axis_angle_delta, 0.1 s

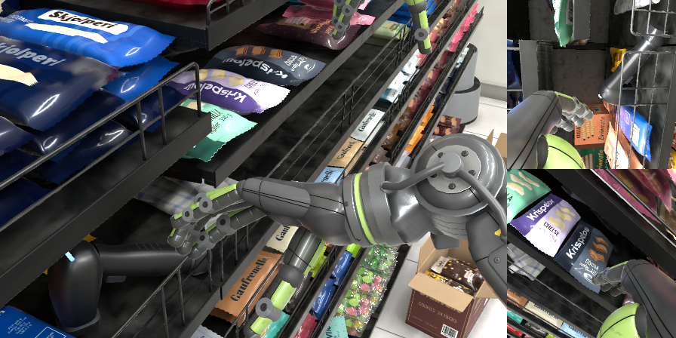R 360 10 1312, 0 0 -100, 100 0 0, 96, tips 15 -12 123, 21 106 124, 4 106 125, -13 107 122, -28 104 102. L 367 411 1212, 43 62 -66, -88 44 -16, 88, tips 15 5 125, 21 -98 126, 4 -98 125, -12 -99 122, -28 -99 105. Camera 171 727 1581, 39 -74 -55, -88 -47 0

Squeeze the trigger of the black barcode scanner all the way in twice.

right position: 0.0 0.0 0.0
left position: 1.5 -0.3 -1.1; rotation: 0.84 -0.35 -0.41 8.5; gripper: 8.8; thumb: 0.0 0.0 0.0; index: 0.0 0.0 0.0; middle: 0.0 0.0 -0.1; ring: 0.0 0.0 0.0; little: 0.0 0.0 0.0
